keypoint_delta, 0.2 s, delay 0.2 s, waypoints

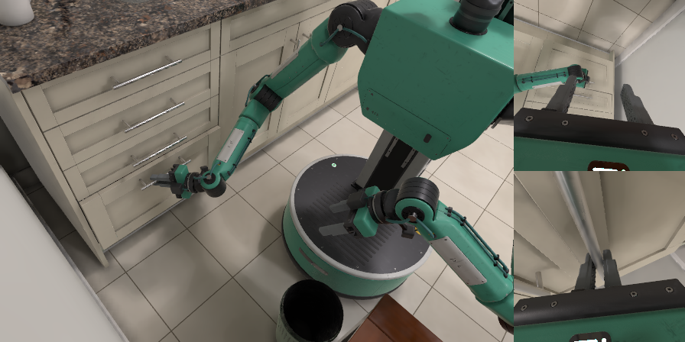R -242 945 721, -95 25 20, 21 95 -21, 12. L 247 676 433, -56 79 25, -47 -5 -88, 65. Camera 1353, 8 76 64, 99 -11 0

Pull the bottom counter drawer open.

R569499429502508498500496500 L502500499500500499498500500
